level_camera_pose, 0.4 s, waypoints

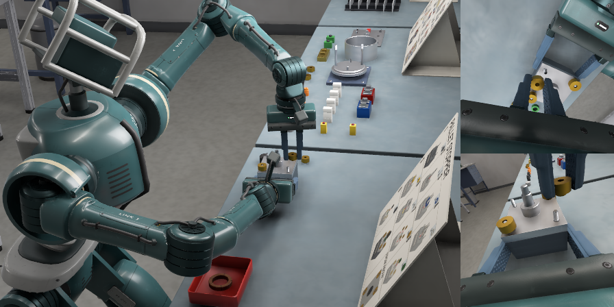R 47 916 1610, 22 30 93, 97 0 -23, 84. L 90 845 1612, 0 100 1, -100 0 3, 20. Base. Camera 943, -3 46 89, 100 7 0
R512729653522530593597500477084 L522711653500600501400500503020 B500500500

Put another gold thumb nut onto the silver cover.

R512729653522529593597500477074 L519713650500600500400500498000
